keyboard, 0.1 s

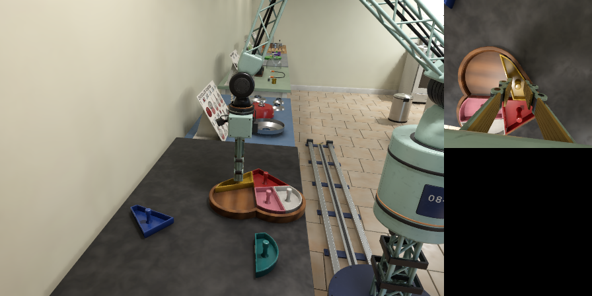R 71 571 1033, 0 100 0, 10 0 100, 35. Base. Camera 646, 1 42 91, 100 -1 0

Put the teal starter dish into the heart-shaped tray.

> r8
